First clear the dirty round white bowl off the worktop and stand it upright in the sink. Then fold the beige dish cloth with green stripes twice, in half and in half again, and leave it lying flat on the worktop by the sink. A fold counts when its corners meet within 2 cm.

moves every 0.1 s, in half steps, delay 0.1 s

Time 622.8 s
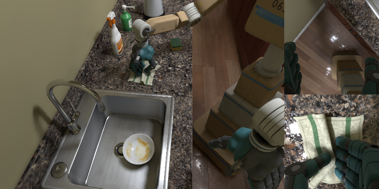C551 R487689454498600501406497533008t500486676i543520682m514520682r486520682l457520682e558633499 L563654299500600500442500581156t500597680i543407683m514407683r486407683l457407683e633614337

Rt500496502i500500501m500500501r500500501l500500501
Rt500495502i500501501m500501501r500501501l500501501
Rt500495502
R506502500t500495502
Ri500501501m500501501r500501501l500501501
Rt500496502
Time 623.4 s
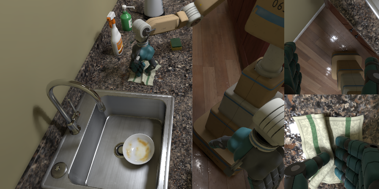C551 R487689454498600501406498533012t500481678i543520683m514520683r486520683l457520683e558633498 L563654299500600500442500581156t500597680i543407683m514407683r486407683l457407683e633614337

hold
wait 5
R507502501500504500500t500497501
R508502500500508500500t500496501
R508500500499510499500
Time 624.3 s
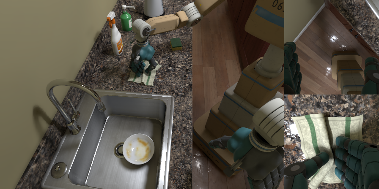C551 R487688454498600501406497535014t500480679i543520683m514520683r486520683l457520683e558633499 L563654299500600500442500581156t500597680i543407683m514407683r486407683l457407683e632614337

R508500500500510497500t500498501i500499500m500499500r500499500l500499500
R511500500501512499500t500500501
R513500498500512500500t500504499i500498499m500498499r500498499l500498499
R513502498500510500500t500510497i500496499m500496499r500496499l500496499
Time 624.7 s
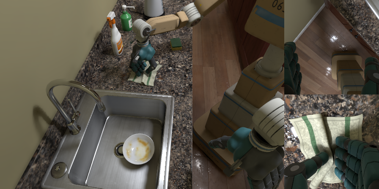C551 R488688453498600501410498543014t500480679i543519683m514519683r486519683l457519683e558633498 L562654299500600500442500581156t500597680i543407683m514407683r486407683l457407683e633614337

R513500498500506500500t500515494i500493498m500493498r500493498l500493498
R510500498500504500500t500516494i500493498m500493498r500493498l500493498
R507500498t500513494i500493498m500493498r500493498l500493498
R507498498t500511495
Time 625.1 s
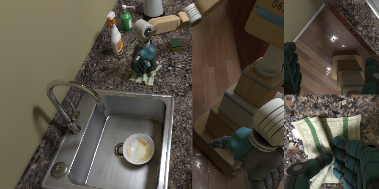C551 R489689453498600501411498546000t500489676i543515682m514515682r486515682l457515682e559634499 L563654299500600500442500581156t500597680i543407683m514407683r486407683l457407683e633614337

Ri500494498m500494498r500494498l500494498
R506500500
R506500500
hold
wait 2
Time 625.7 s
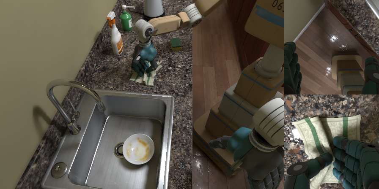C551 R490689453498600501412498547000t500489676i543514682m514514682r486514682l457514682e560635499 L563654299500600500442500581156t500597680i543407683m514407683r486407683l457407683e633614337

R504494501
R504488501
R504480501499500499500
R503470500
R503460500498500496500
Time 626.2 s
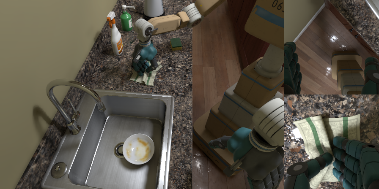C551 R490687453499600501412498547000t500489676i543514682m514514682r486514682l457514682e559634500 L562654299500600500442500581156t500597680i543407683m514407683r486407683l457407683e633614337

R503456500
R503454503
R503456503
R502456504
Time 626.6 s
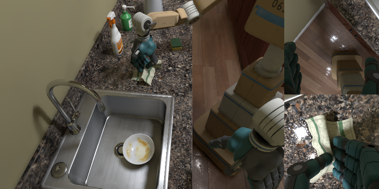C551 R490679453500600500412500547000t500489676i543514682m514514682r486514682l457514682e556631501 L563654299500600500442500581156t500597680i543407683m514407683r486407683l457407683e633614337

R499454504
R497456503
R496458504
R493460505
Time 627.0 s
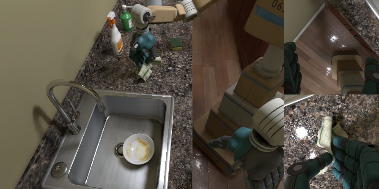C551 R489670454500600500412500547000t500489676i543514682m514514682r486514682l457514682e553628502 L563654299500600500442500581156t500597680i543407683m514407683r486407683l457407683e633614337

R489460506
R482462508
R478464509
R475466507
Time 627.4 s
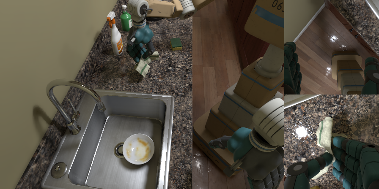C551 R486662455500600500412500547000t500489676i543514682m514514682r486514682l457514682e549623503 L563654299500600500442500581156t500597680i543407683m514407683r486407683l457407683e633614337

R473468505
R473472505
R472476507
R471476508
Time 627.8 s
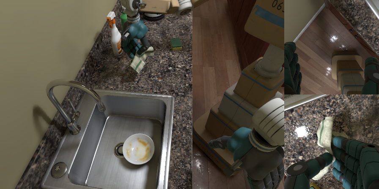C551 R480656457501600500411501546000t500489676i543514682m514514682r486514682l457514682e545617501 L563654299500600500442500581156t500597680i543407683m514407683r486407683l457407683e633614337

R470476505
R470480505
R472482507
R471486508
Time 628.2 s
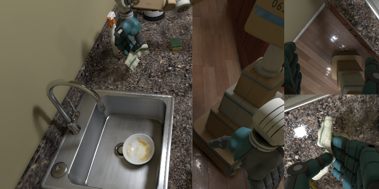C551 R472653458501600500411501547000t500489676i543514682m514514682r486514682l457514682e541611498 L563654299500600500442500581156t500597680i543407683m514407683r486407683l457407683e633614337

R469488507
R466488507
R466488507
R472492507
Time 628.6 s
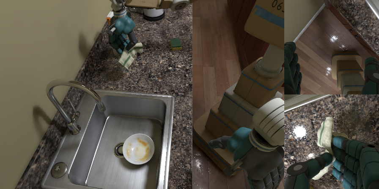C551 R464651460501600500411501547000t500489676i543514682m514514682r486514682l457514682e537605494 L563654299500600500442500581156t500597680i543407683m514407683r486407683l457407683e633614337

R476492505
R483494504
R490496502
R497496500
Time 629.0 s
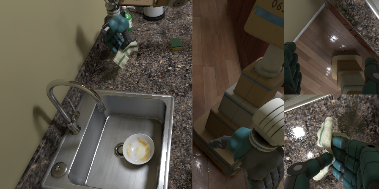C551 R457650461501600500412501547000t500489676i543514682m514514682r486514682l457514682e534599489 L563654299500600500442500581156t500597680i543407683m514407683r486407683l457407683e633614336

hold
hold
R507496501
hold
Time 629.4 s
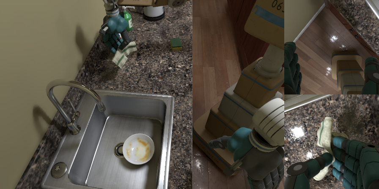C551 R457650461501600500411500546000t500489676i543514682m514514682r486514682l457514682e534599489 L563654299500600500442500581156t500597680i543407683m514407683r486407683l457407683e633614336

hold
hold
hold
R504496501500498500500
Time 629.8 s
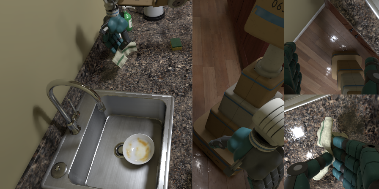C551 R457650461501600500411500546000t500489676i543514682m514514682r486514682l457514682e534599489 L563654299500600500442500581156t500597680i543407683m514407683r486407683l457407683e633614336

R503498506
R499502510499496501500
R494508519499494501500
R491514524499490501500
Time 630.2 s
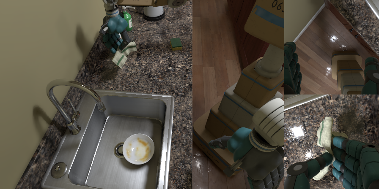C551 R456651462500600500411500545000t500489676i543514682m514514682r486514682l457514682e534599489 L563654299500600500442500581156t500597680i543407683m514407683r486407683l457407683e633614336

R494520524499488501500
R500524524499488501500
R505528524501488501500
R511532524501486501500
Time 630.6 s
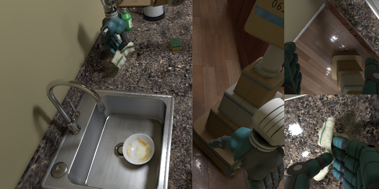C551 R453657468500600499407501536000t500489676i543514682m514514682r486514682l457514682e534599491 L562654299500600500442500581156t500597680i543407683m514407683r486407683l457407683e633614336

R518530513499490501500
R523526505499494501500
R530522495
R536520484
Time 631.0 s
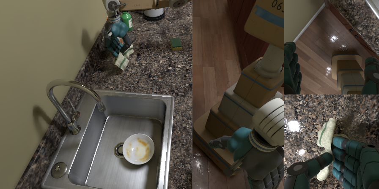C551 R455664470500600499405500530000t500489676i543514682m514514682r486514682l457514682e536603494 L563654299500600500442500581156t500597680i543407683m514407683r486407683l457407683e633614336

R539518479
R539516479
R542512481
R543508483
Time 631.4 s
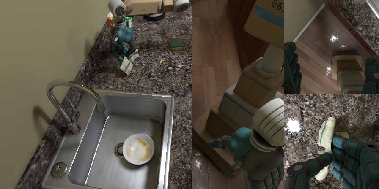C551 R462669466500600500404500530000t500489676i543514682m514514682r486514682l457514682e541611497 L563654299500600500442500581156t500597680i543407683m514407683r486407683l457407683e633614336

R542506481
R542508481
R542510481
R540510483
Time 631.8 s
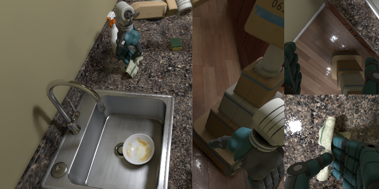C551 R471671462499600500405500530000t500489676i543514682m514514682r486514682l457514682e545618500 L563654299500600500442500581156t500597680i543407683m514407683r486407683l457407683e633614336

R540508483
R542506481
R539508479
R537508480
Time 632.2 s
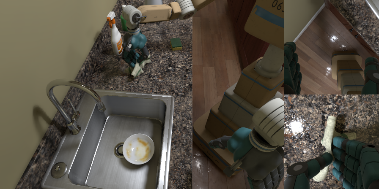C551 R479674458499600499404500530000t500489676i543514682m514514682r486514682l457514682e550624501 L563654299500600500442500581156t500597680i543407683m514407683r486407683l457407683e633614336

R539510481
R540510483
R536508484
R532506486
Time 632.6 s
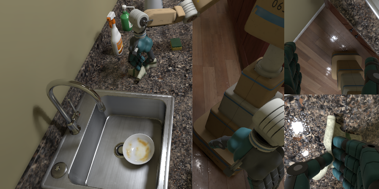C551 R488677453499600499405500530000t500489676i543514682m514514682r486514682l457514682e555630501 L563654299500600500442500581156t500597680i543407683m514407683r486407683l457407683e633614337

R525504491
R517502494
R510500495
hold
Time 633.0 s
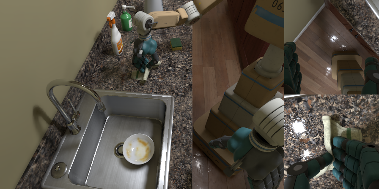C551 R492679452500600499405500530000t500489676i543514682m514514682r486514682l457514682e557632501 L563654299500600500442500581156t500597680i543407683m514407683r486407683l457407683e633614337

R503496500
hold
R504496501
R508498500
R514502497
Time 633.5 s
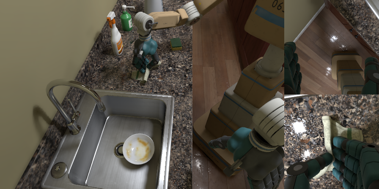C551 R492679451500600499404500530000t500489676i543514682m514514682r486514682l457514682e557632500 L563654299500600500442500581156t500597680i543407683m514407683r486407683l457407683e633614337

R521506492
R525510488
R531510487
R535510489
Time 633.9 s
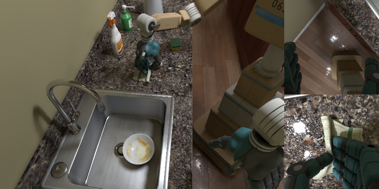C551 R496682449500600499405500530000t500489676i543514682m514514682r486514682l457514682e561636500 L563654299500600500442500581156t500597680i543407683m514407683r486407683l457407683e633614337

R536510487
R536510484
R535508483501500499500
R531504485
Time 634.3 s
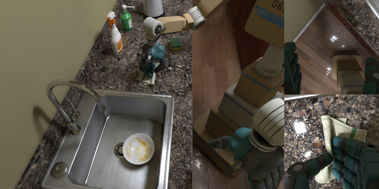C551 R502684447500600499405500530000t500489676i543514682m514514682r486514682l457514682e565639499 L563654299500600500442500581156t500597680i543407683m514407683r486407683l457407683e633614337

R524502489
R518500492
hold
hold
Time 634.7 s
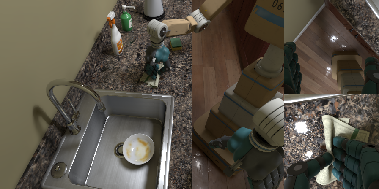C551 R507686444500600500405500530000t500489676i543514682m514514682r486514682l457514682e568642496 L563654299500600500442500581156t500597680i543407683m514407683r486407683l457407683e633614337

hold
hold
R506496500501502501500t500509497i500496499m500496499r500496499l500496499
R508494497t500501500i500499500m500499500r500499500l500499500
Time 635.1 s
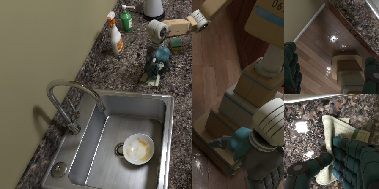C551 R507686444500600500405500530000t500489676i543514682m514514682r486514682l457514682e568642496 L563654299500600500442500581156t500597680i543407683m514407683r486407683l457407683e633614337

R513494495t500487503i500509501m500509501r500509501l500509501
R514496497t500488503i500505501m500505501r500505501l500505501
R513496498t500482504i500509501m500511501r500511501l500509501
R510494498t500491503i500503501m500503501r500503501l500503501
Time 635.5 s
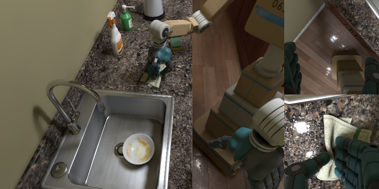C551 R509685443500600501405500531013t500481679i543520683m514520683r486520683l457520683e570643496 L563654299500600500442500581156t500597680i543407683m514407683r486407683l457407683e633614337

R508490500t500490501i500507500m500507500r500507500l500507500
R506486500t500496500i500502500m500502500r500502500l500502500
R503484500t500492500i500507500m500507500r500507500l500507500
R501484499t500497500i500502500m500502500r500502500l500502500
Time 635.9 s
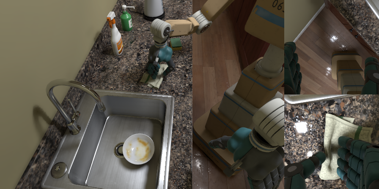C551 R510684443500600500405500531028t500472680i543525683m514525683r486525683l457525683e570643496 L563654299500600500442500581156t500597680i543407683m514407683r486407683l457407683e633614337

R500480500t500493500i500507500m500507500r500507500l500507500
R497476500t500497500i500502500m500502500r500502500l500502500
R493474502t500493500i500507500m500507500r500507500l500507500
R489474503t500497500i500502500m500502500r500502500l500502500
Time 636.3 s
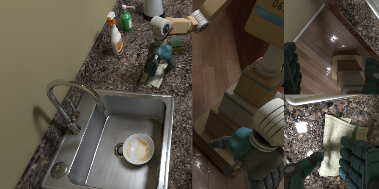C551 R509680443500600500405500531039t500466680i543531683m514531683r486531683l457531683e568642496 L563654299500600500442500581156t500597680i543407683m514407683r486407683l457407683e633614337

R485476505499500501500t500493500i500507500m500507500r500507500l500507500
R482476505t500498500i500502500m500502500r500502500l500502500
R480478506t500493500i500507500m500507500r500507500l500507500
R478478507t500497500i500502500m500502500r500502500l500502500
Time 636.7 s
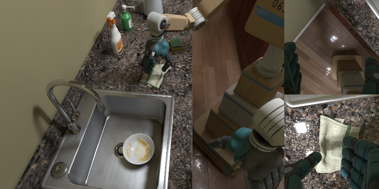C551 R505676444499600500405499531049t500462681i543536684m514536684r486536684l457536684e564639497 L563654299500600500442500581156t500597680i543407683m514407683r486407683l457407683e633614337

R476478505t500492500i500506500m500506500r500506500l500506500
R476478505500500500500t500497500i500501500m500501500r500501500l500501500
R472480507t500493500i500506500m500506500r500506500l500506500
R469484510t500498500i500502500m500502500r500502500l500502500
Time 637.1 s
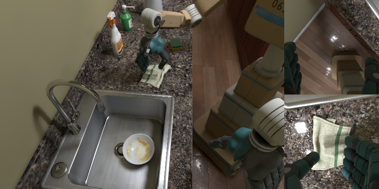C551 R500672445500600500405500530058t500457681i543540684m514540684r486540684l457540684e559635497 L563654299500600500442500581156t500597680i543407683m514407683r486407683l457407683e633614337

R471486511t500493500i500507500m500507500r500507500l500507500
R476488508t500497500i500502500m500502500r500502500l500502500
R483490504t500492500i500507500m500507500r500507500l500507500
R489492500t500488500i500511500m500511500r500511500l500511500
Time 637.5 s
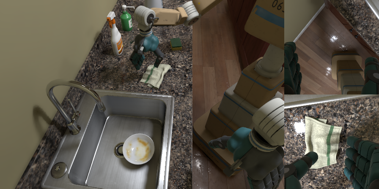C551 R493670447500600500405500530067t500452681i543545684m514545684r486545684l457545684e555630497 L563654299500600500442500581156t500597680i543407683m514407683r486407683l457407683e633614337

Rt500484500i500516500m500516500r500516500l500516500
Rt500481500i500518500m500518500r500518500l500518500
Rt500480500i500518500m500518500r500518500l500518500
Rt500479500i500517500m500517500r500517500l500517500
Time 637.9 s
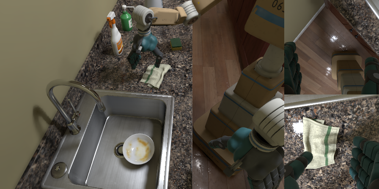C551 R492670447500600500405500531100t500437681i543563684m514563684r486563684l457563684e554629497 L563654299500600500442500581156t500597680i543407683m514407683r486407683l457407683e633614337

Rt500479500i500518500m500518500r500518500l500518500
Ri500514500m500514500r500514500l500514500
Rt500489499
hold
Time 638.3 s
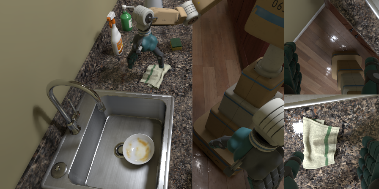C551 R492670447500600500405500531141t500416681i543583684m514583684r486583684l457583684e554629497 L563654299500600500442500581156t500597680i543407683m514407683r486407683l457407683e633614337

Rt500498500
R501496501500504500500t500499500
R501496501500510500500t500502500i500498500m500498500r500498500l500498500
R500494503500516500500i500499500m500499500r500499500l500499500
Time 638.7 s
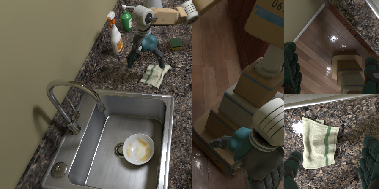C551 R491670447500600500406500534146t500413681i543584684m514584684r486584684l457584684e554629497 L563654299500600500442500581156t500597680i543407683m514407683r486407683l457407683e633614337

R500494503501520501500t500507502i500498501m500498501r500498501l500498501
R497496503500526503500t500503500i500497500m500497500r500497500l500497500
R499498501499530501500t500503499
R497498503499530501500t500502499i500497499m500497499r500497499l500497499
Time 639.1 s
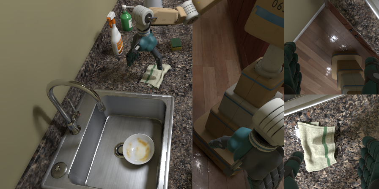C551 R490670448499600500413499549139t500417681i543582684m514582684r486582684l457582684e554629497 L563654299500600500442500581156t500597680i543407683m514407683r486407683l457407683e633614337

R496498502500530503500t500503499i500497499m500497499r500497499l500497499
R497498503501530501500t500504500i500496500m500496500r500496500l500496500
R499500501500530500500t500504500i500495500m500495500r500495500l500495500
R499500501499530501500t500504500i500495500m500495500r500495500l500495500
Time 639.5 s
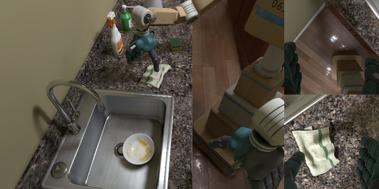C551 R489670448499600501426498567131t500421681i543578684m514578684r486578684l457578684e553629497 L563654299500600500442500581156t500597680i543407683m514407683r486407683l457407683e633614337

R497502503500530503500t500504500i500496500m500496500r500496500l500496500
R499502504500528503500t500504500i500495500m500495500r500495500l500495500
R499502504500530503500t500504500i500495500m500495500r500495500l500495500
R497502506500530503500t500504500i500495500m500495500r500495500l500495500
